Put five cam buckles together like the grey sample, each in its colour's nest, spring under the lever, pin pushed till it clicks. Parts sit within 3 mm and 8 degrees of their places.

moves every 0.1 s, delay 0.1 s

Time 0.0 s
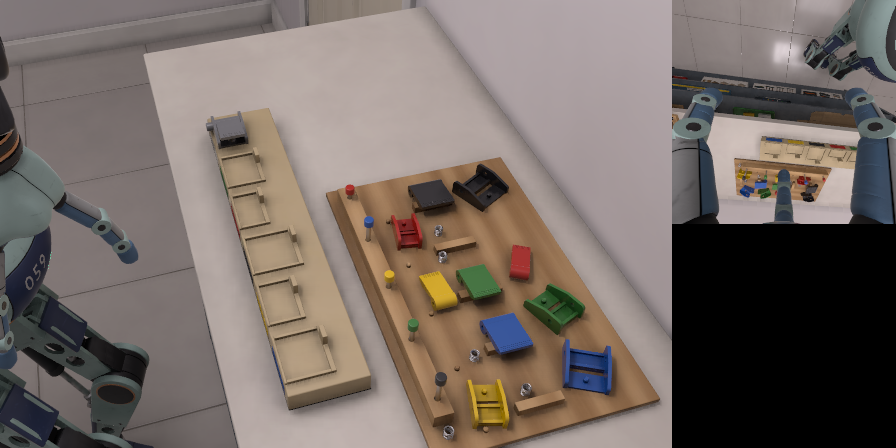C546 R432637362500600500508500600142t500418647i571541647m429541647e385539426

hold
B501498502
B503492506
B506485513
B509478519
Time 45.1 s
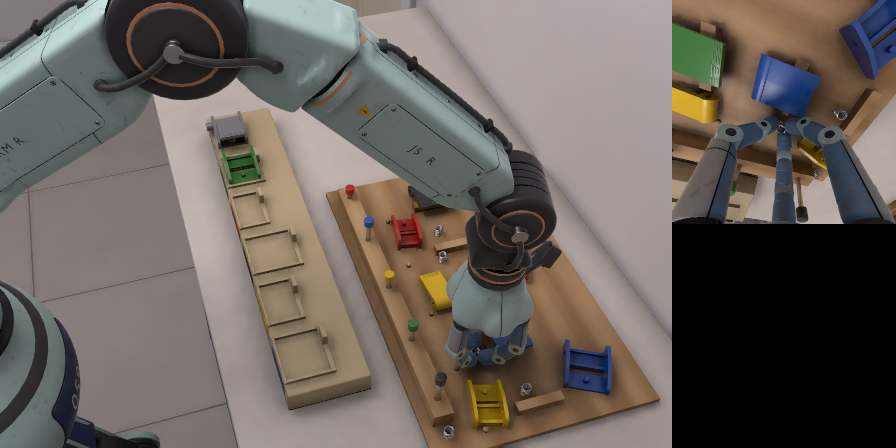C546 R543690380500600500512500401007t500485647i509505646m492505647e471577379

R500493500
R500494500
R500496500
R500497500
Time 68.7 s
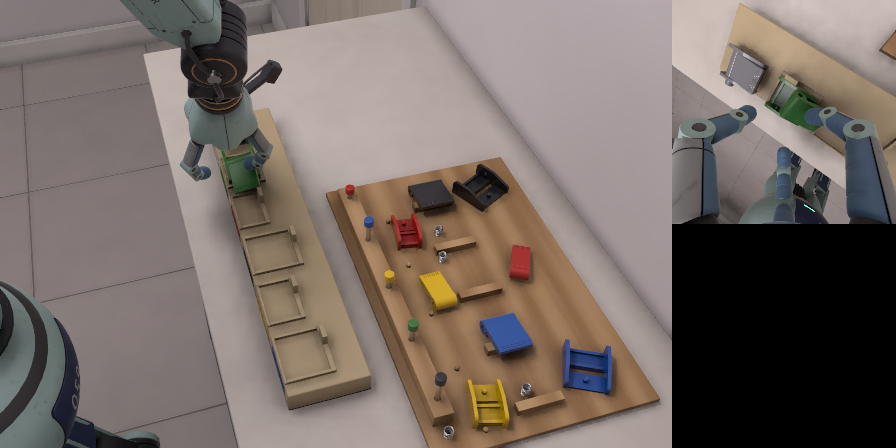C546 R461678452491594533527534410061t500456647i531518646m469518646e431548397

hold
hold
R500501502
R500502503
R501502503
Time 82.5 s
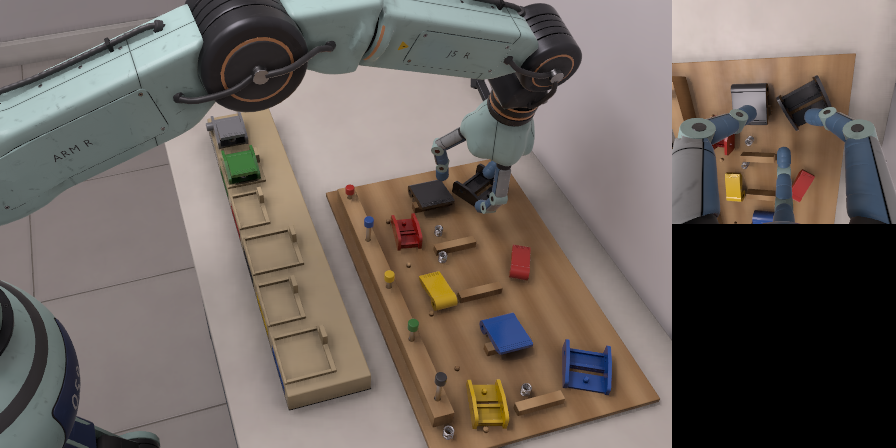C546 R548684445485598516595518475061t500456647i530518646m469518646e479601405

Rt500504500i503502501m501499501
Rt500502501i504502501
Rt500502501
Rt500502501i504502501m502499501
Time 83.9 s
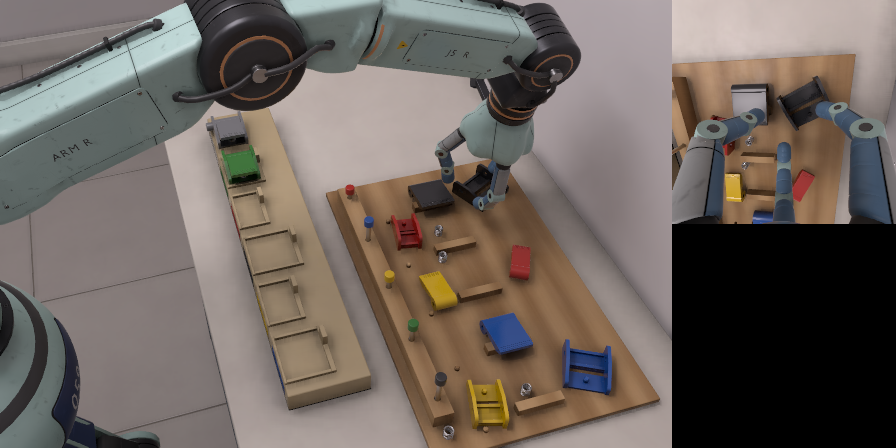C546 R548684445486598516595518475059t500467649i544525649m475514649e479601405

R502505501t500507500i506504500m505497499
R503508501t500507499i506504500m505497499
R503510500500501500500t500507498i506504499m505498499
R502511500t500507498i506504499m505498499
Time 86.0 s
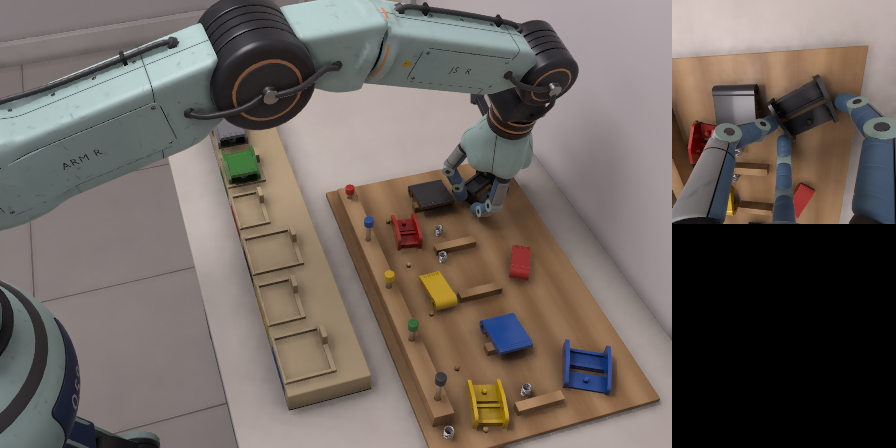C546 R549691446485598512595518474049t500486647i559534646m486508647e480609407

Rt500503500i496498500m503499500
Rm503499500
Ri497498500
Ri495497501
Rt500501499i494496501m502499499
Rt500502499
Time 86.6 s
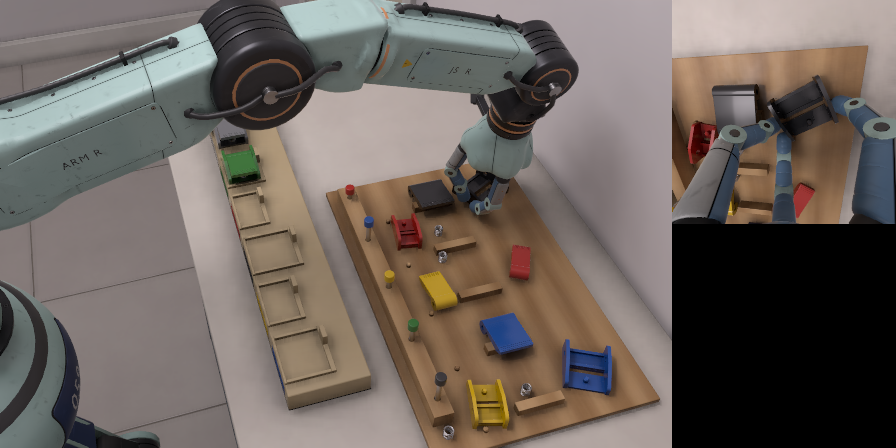C546 R549691446485598512595518474044t500488647i556532646m489506647e480609407

Rt500502498i494496501m503499498
Rm504499498
Rt500502499
R500499500
R500498500
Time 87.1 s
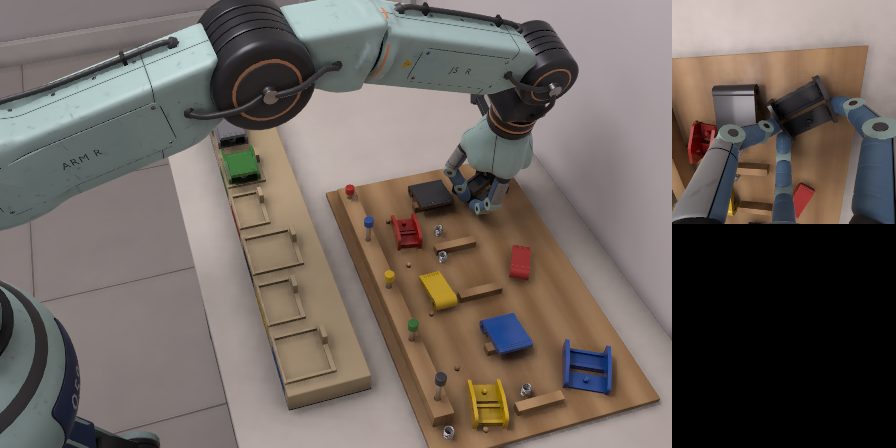C546 R549691446485598512595518474043t500488646i556532647m490505646e480609407

R500495500
R499491500
R498486499
R493478497500501500500
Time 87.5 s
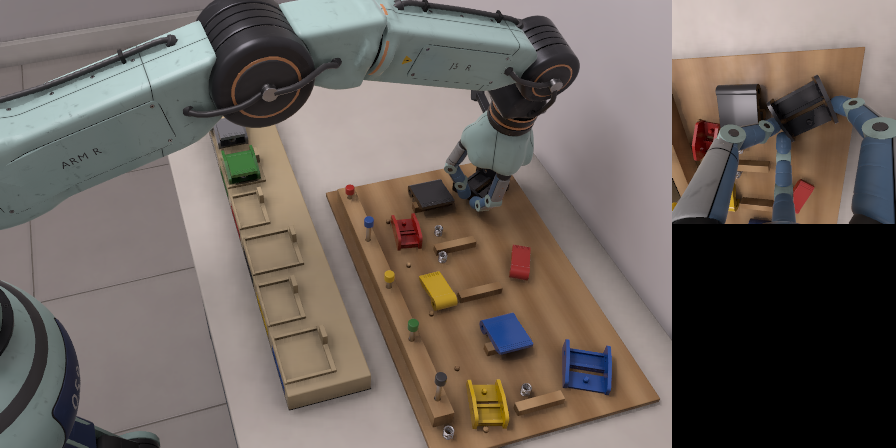C546 R549689446485598512595518474043t500488646i556532647m490505646e480606407

R488472495500502500500
R482469493500503500500
R476470491500504500500
R469478488500506500500
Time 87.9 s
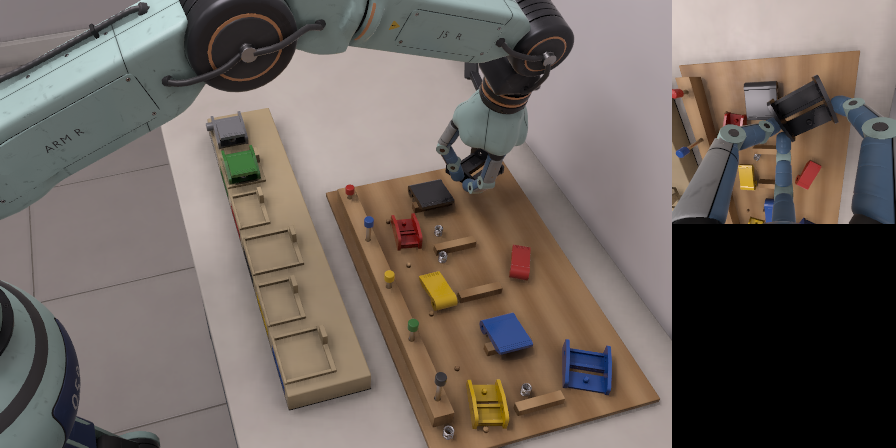C546 R543677443486598512594517470043t500488646i556532647m490505646e473588404

R463487485500507501500
R460493483500507501500
R457496483500507501500
R455498482500508500500
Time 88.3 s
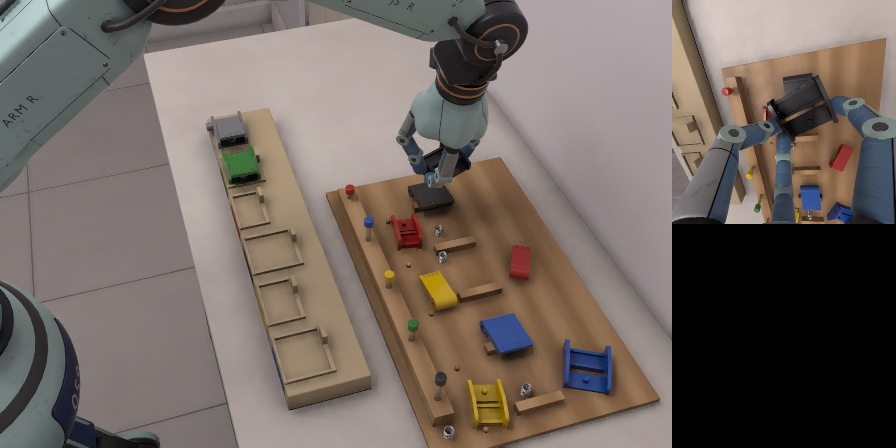C546 R527672436488598514590517461043t500488646i556532647m490505646e461569398

R455499481499508500500
R455499481499507501500
R456500481500507501500
R457500481500508501500
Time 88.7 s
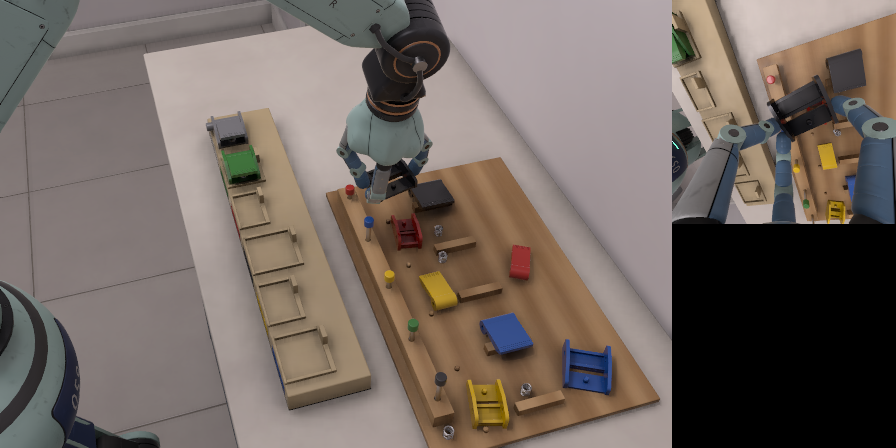C546 R507671428490598515585517450043t500488646i556532647m490505646e447556393

R457499482500508501500
R456500482499507501500
R458502482499507500500
R460507483500507500500
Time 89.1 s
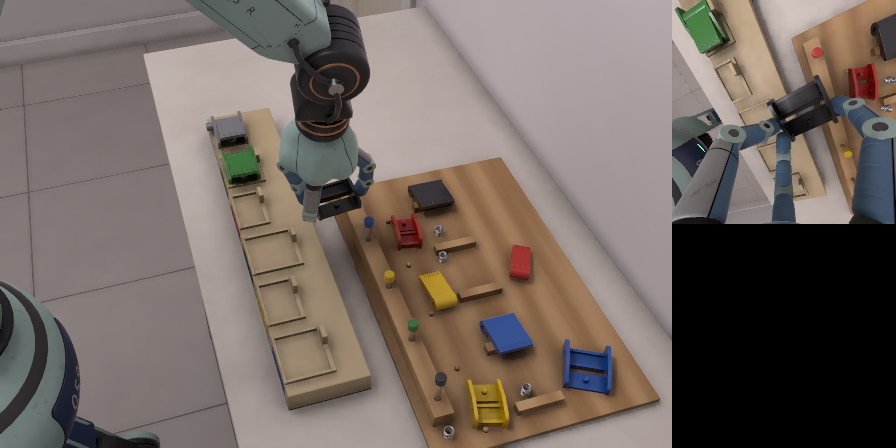C546 R489671420492598516579517441043t500488646i556532647m490505646e434548387

R463512484500506501500
R473515488500504501500
R483515493500503501500
R492511497
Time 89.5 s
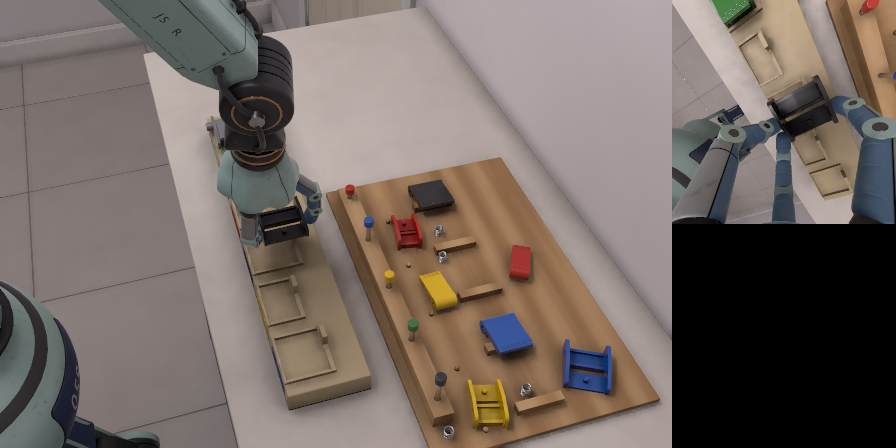C546 R475677414493598517574517435042t500488646i556532647m490505646e430546385

R497507499
hold
hold
hold
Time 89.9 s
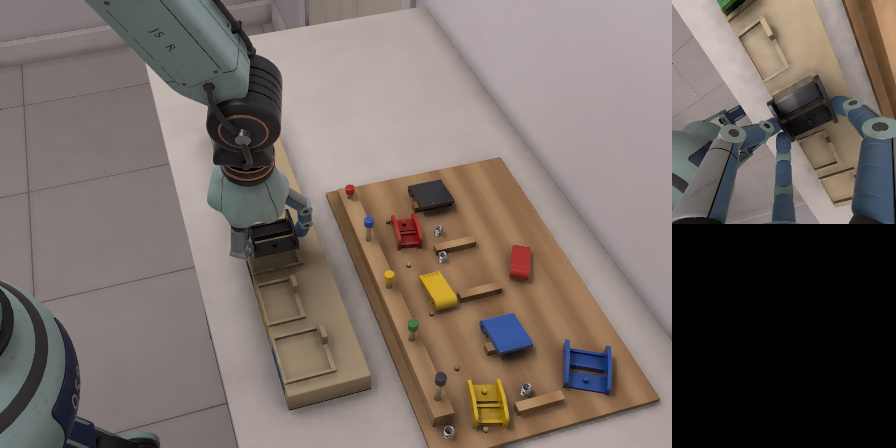C546 R473679414493598517573517434042t500488646i556532647m490505646e432546386

R500501500
R499502500501501500500
R498504499503501500500
R499506499
R500508500502500500500
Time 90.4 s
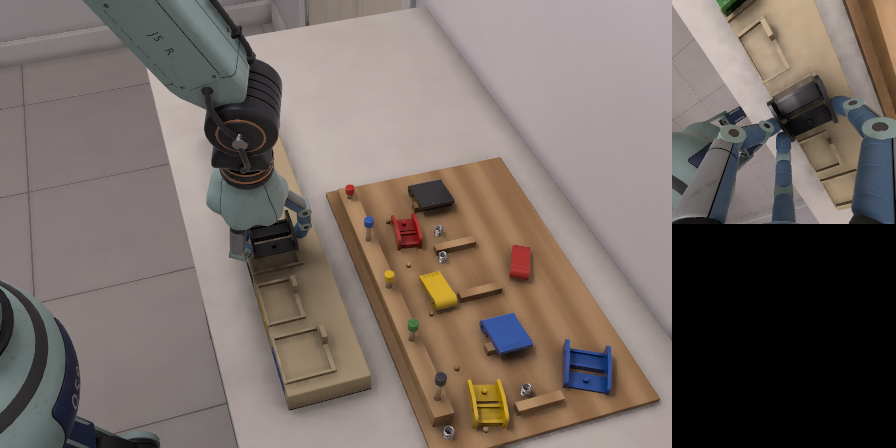C546 R473681413493598520572519434042t500488646i556532647m490505646e433547386

R500510500
R500509500
R500505500
R500502500
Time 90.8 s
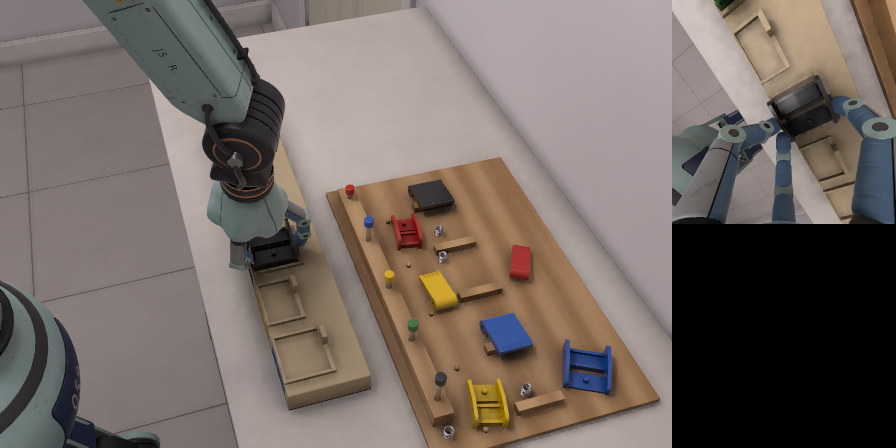C546 R473684414492597521572520434042t500488646i556532647m490505646e436548387

hold
hold
R500501500
R500502500499500500500
R500502500
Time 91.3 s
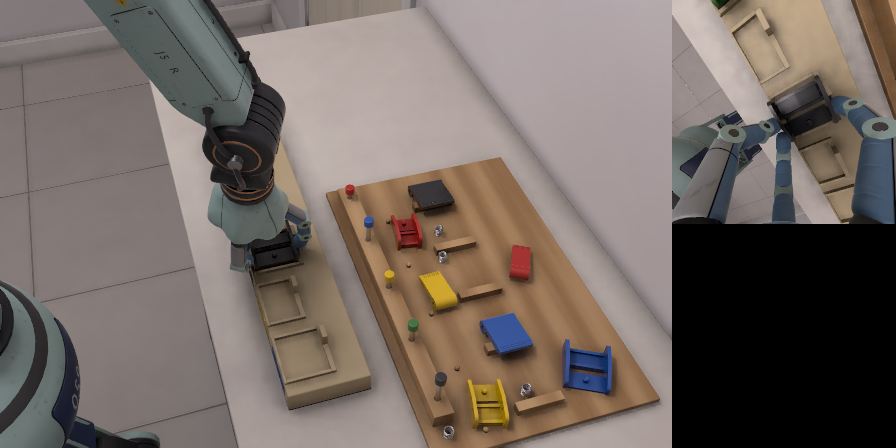C546 R473685413493598521572520434042t500488646i556532647m490505646e437549387

R500502500
R500502500
R500502500
hold
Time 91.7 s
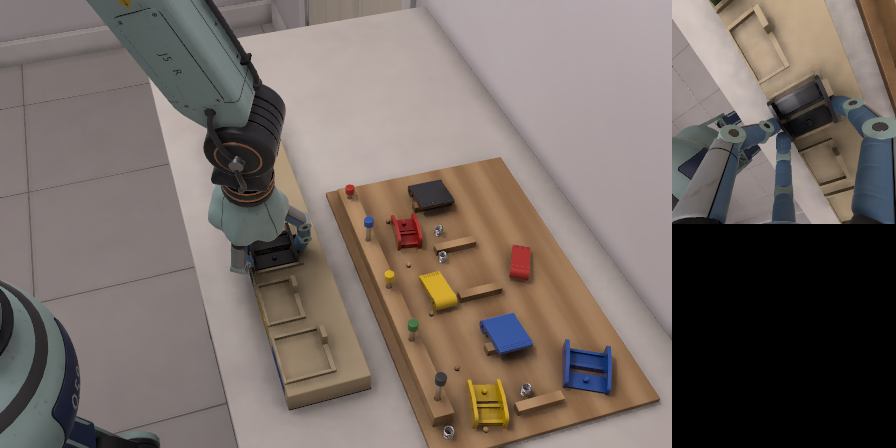C546 R473686413492598520572519434042t500488646i556532647m490505646e437549387

hold
Rt500497499i503502500m498502500
hold
Ri504502500m498502500
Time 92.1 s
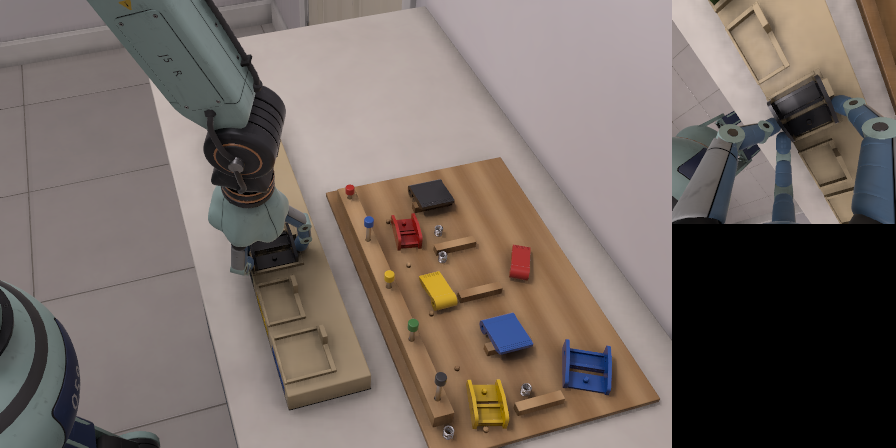C546 R473686413492598520572519434046t500486645i558533647m489506646e437549387

Rt500495501i503502500m497502500
Rt500497501i501501500
Ri499500500m497501500
Ri499499500m497501500
Rm497501500
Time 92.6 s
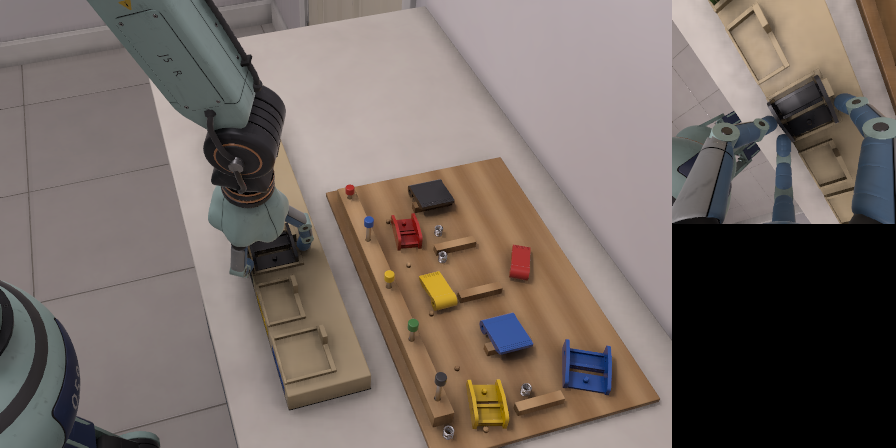C546 R473686413493598520572519434053t500482646i560534647m485507645e437549387

Rm496502501
Rt500499500m498502501
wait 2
R500497500t500499500
R500493500
R500487499
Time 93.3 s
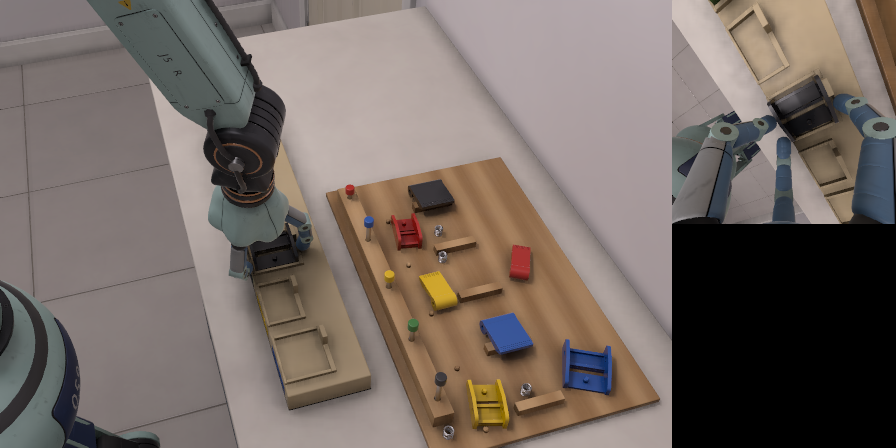C546 R473685413493598520572519434055t500481646i560534647m483509646e436548387

R499484499
R500486500
R500491501
hold
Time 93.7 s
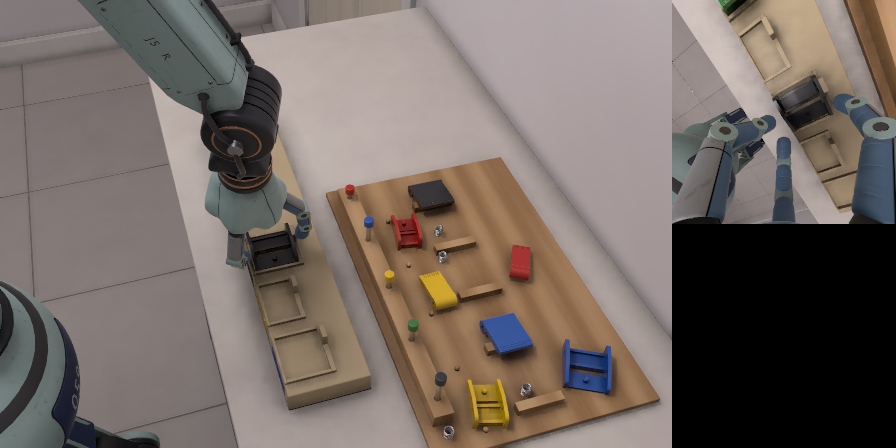C546 R473679413493598520572519434055t500481646i560534647m483509646e431546385

R500499500
hold
hold
R505496501t500503500i490495500m503499500
R511492503499501500500
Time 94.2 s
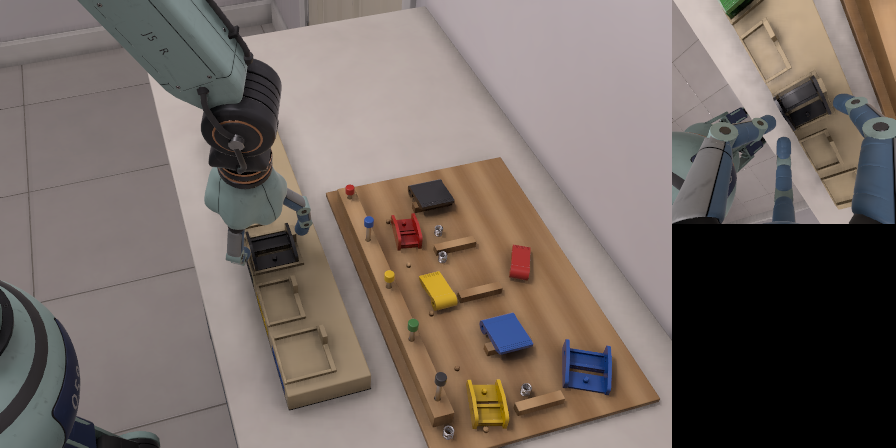C546 R473678413492598520572519434055t500481646i559534647m483509646e431546385

R519488505498502500500i490495500
R527485508497503499500i490494500
R534487512497504499500i490494500
R539491515497504499500i490494500
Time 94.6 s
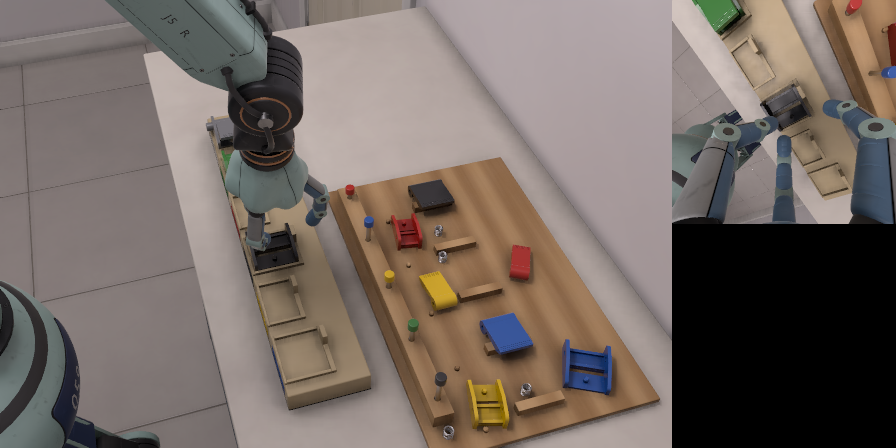C546 R483673416494598517570516431041t500484646i546527647m486508646e433547386

R543496514496504499500i490494500
R546499512495505498500i490494500
R547500512496505498500i490494500
R545500513496505498500i489494500
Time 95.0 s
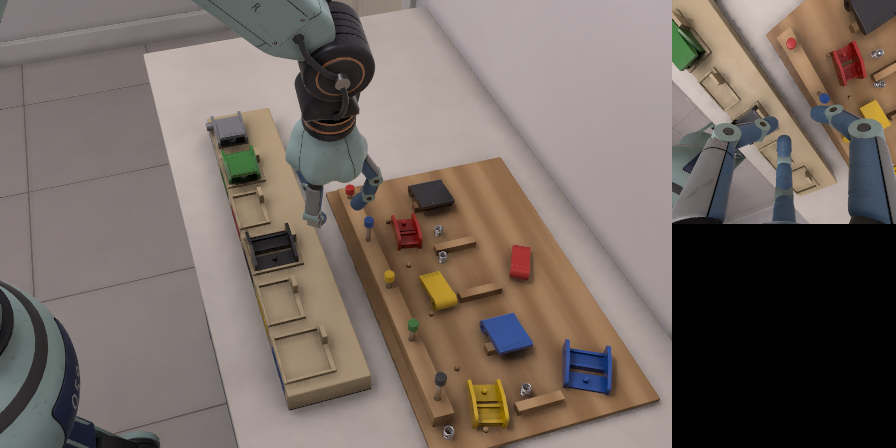C546 R502671422496599511565511425032t500484646i534519647m486508646e444554392

R544501514496505499500i489494500
R542503514496504499500i489494500
R541508512496504498500i489493499
R539515511496504498500t500502499i498499498m502498499
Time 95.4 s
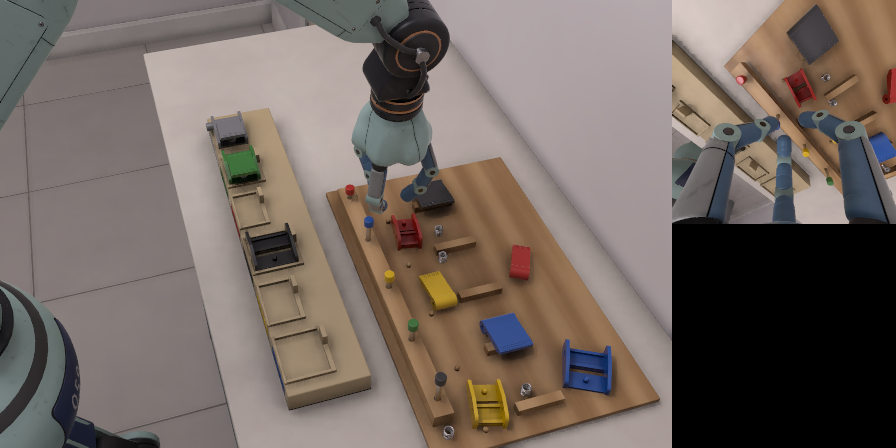C546 R521672428497600505560506420022t500484646i521512647m486508646e456564397

R532522510497503499500t500506498i496498497m507496497
R525527509498502499500t500499500i499500500m500499500
R517526506499502499500t500501499i495497499m502499499
R510520503t500504498i492495497m505497497
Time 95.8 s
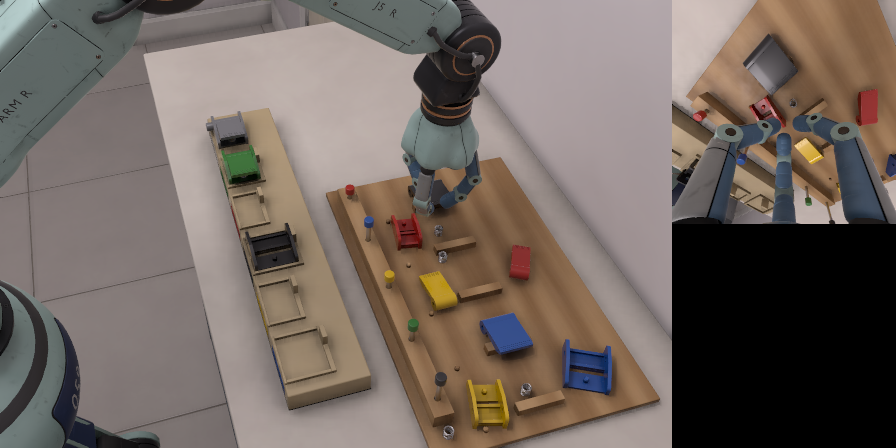C546 R534682432498600501557502418015t500486645i517510645m489506645e466577402

R505514501t500507497i491494496m507496496
R502508500500500499500t500505498i493496497m506497497
R500503499t500495502i505503503m494503503
Rt500493503i505503504m492505504
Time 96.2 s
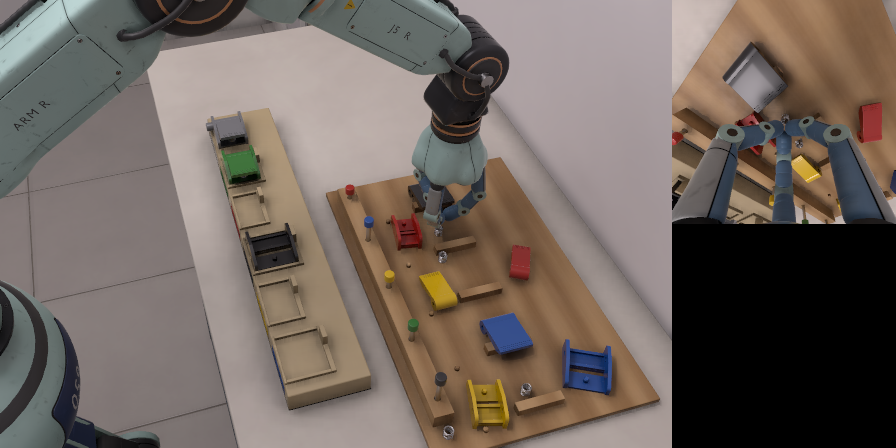C546 R536687432499600500556501417001t500491643i508505642m494504642e468580403

Rt500494503m493504504
hold
Rt500497501i502501501m497502501
R500501500t500498500
R500503500499501500500
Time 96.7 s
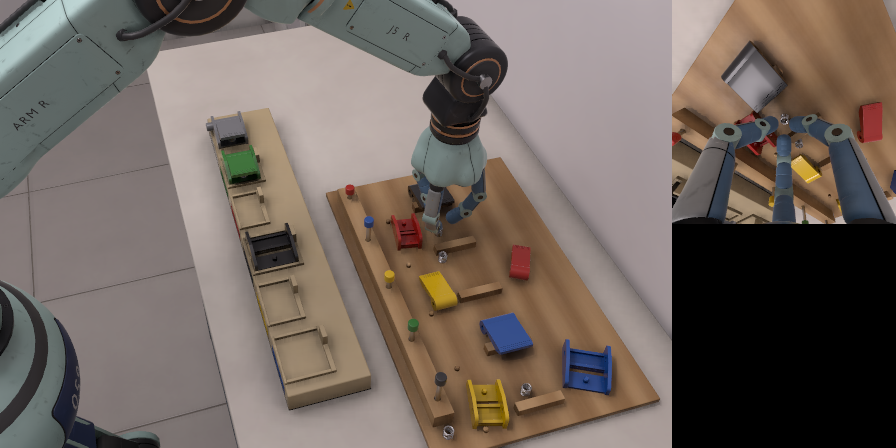C546 R536687432499600500556501417017t500483647i514508646m486508647e468579403

R500505500
R501507500500501499500
R501507500
R500507500
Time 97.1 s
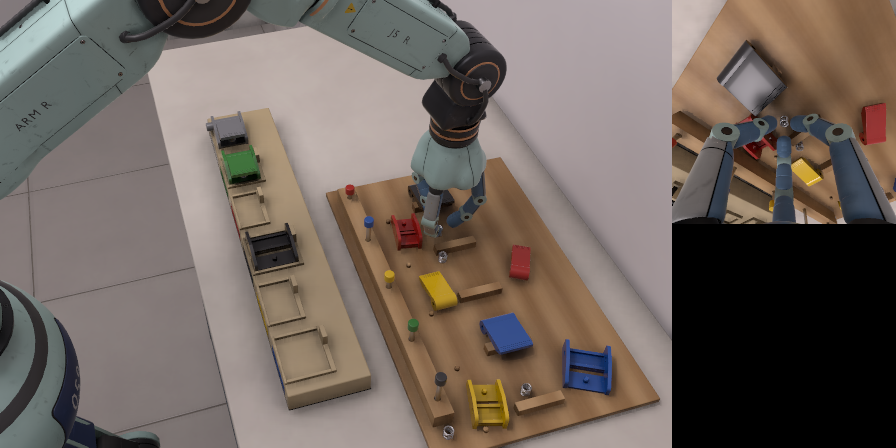C546 R536690432500600500555500416019t500482646i515509647m485509647e468581403

R500507500
R500507500
R500506499
R500504499
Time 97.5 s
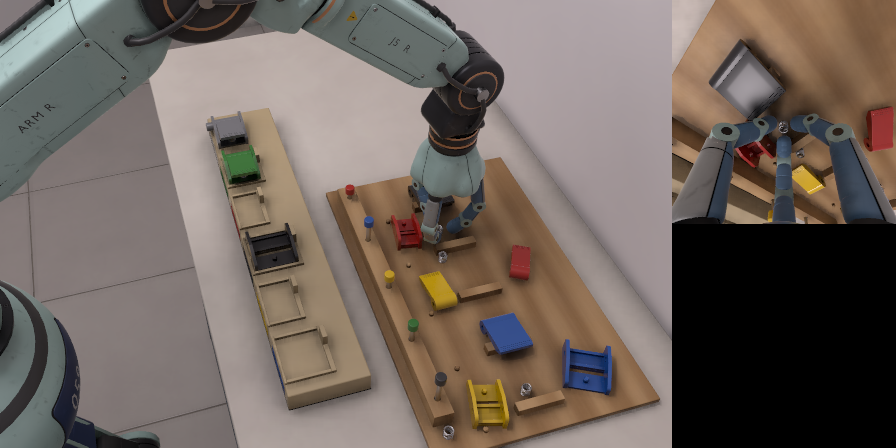C546 R536693432500600500555500416019t500482646i515509647m485509647e469582404

hold
hold
Rt500505500i496498500m504498500
hold
Rt500505500i496498500m504498500
